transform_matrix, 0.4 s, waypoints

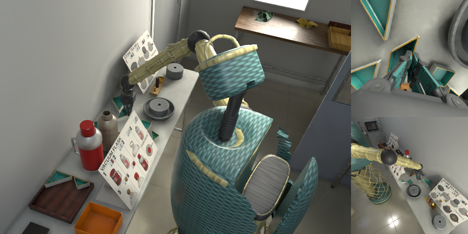R 789 -393 69, 0 0 -100, -94 -34 0, 3. Base. Camera -134 685 1388, 35 -64 -69, -83 -55 9
matrix: 0.338 -0.941 0.004 0.789 -0.941 -0.338 0.001 -0.393 0.000 -0.004 -1.000 0.069; gripper: 0.003
base: 0.000 0.000 0.000

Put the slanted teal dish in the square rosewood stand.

matrix: 0.331 -0.944 0.004 0.823 -0.944 -0.331 0.001 -0.299 0.000 -0.004 -1.000 0.163; gripper: 0.000
